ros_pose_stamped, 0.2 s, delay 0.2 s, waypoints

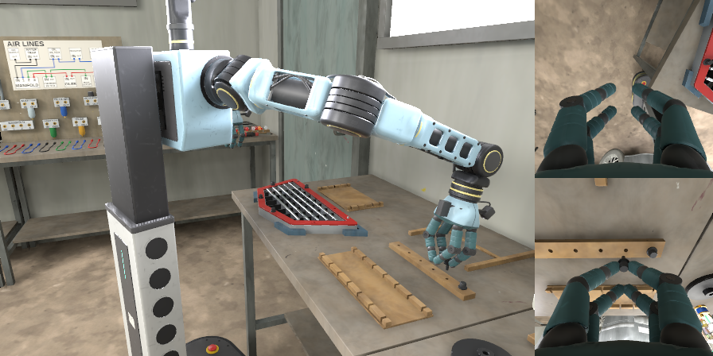R 325 -595 65, -24 9 -97, -34 -94 0, 8, tips 18 -12 131, 19 12 131, -19 6 130, -19 -6 130. L 398 321 163, 0 0 -100, 0 -100 0, 20, tips 19 18 131, 19 -18 131, -19 -18 131, -19 18 131. Base. Camera -405 -937 467, 59 76 -29, 79 -62 -2
right_pose: {position: {x: 0.3252, y: -0.5953, z: 0.0646}, orientation: {x: -0.977, y: 0.172, z: 0.127, w: 0.021}}
right_gripper: {position: 0.0080}
right_thumb: {thumb_x: 0.0184, thumb_y: -0.0120, thumb_z: 0.1306}
right_index: {index_x: 0.0186, index_y: 0.0123, index_z: 0.1312}
right_middle: {middle_x: -0.0186, middle_y: 0.0059, middle_z: 0.1303}
right_ring: {ring_x: -0.0186, ring_y: -0.0060, ring_z: 0.1302}
left_pose: {position: {x: 0.3982, y: 0.3207, z: 0.1634}, orientation: {x: -1.000, y: 0.000, z: 0.002, w: 0.000}}
left_gripper: {position: 0.0203}
left_thumb: {thumb_x: 0.0185, thumb_y: 0.0185, thumb_z: 0.1312}
left_index: {index_x: 0.0186, index_y: -0.0180, index_z: 0.1310}
left_middle: {middle_x: -0.0186, middle_y: -0.0183, middle_z: 0.1313}
left_ring: {ring_x: -0.0186, ring_y: 0.0184, ring_z: 0.1312}
base: {forward: 0.0000, left: 0.0000, turn_left: 0.000}

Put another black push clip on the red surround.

right_pose: {position: {x: 0.3423, y: -0.5114, z: 0.0817}, orientation: {x: -0.976, y: 0.172, z: 0.129, w: 0.023}}
right_gripper: {position: 0.0000}
right_thumb: {thumb_x: 0.0184, thumb_y: -0.0004, thumb_z: 0.1257}
right_index: {index_x: 0.0186, index_y: -0.0056, index_z: 0.1232}
right_middle: {middle_x: -0.0186, middle_y: -0.0088, middle_z: 0.1226}
right_ring: {ring_x: -0.0186, ring_y: 0.0087, ring_z: 0.1226}
left_pose: {position: {x: 0.3983, y: 0.3218, z: 0.1631}, orientation: {x: -1.000, y: 0.004, z: 0.003, w: 0.002}}
left_gripper: {position: 0.0204}
left_thumb: {thumb_x: 0.0185, thumb_y: 0.0187, thumb_z: 0.1313}
left_index: {index_x: 0.0186, index_y: -0.0196, index_z: 0.1314}
left_middle: {middle_x: -0.0186, middle_y: -0.0192, middle_z: 0.1316}
left_ring: {ring_x: -0.0186, ring_y: 0.0189, ring_z: 0.1310}
base: {forward: -0.0001, left: -0.0001, turn_left: -0.001}
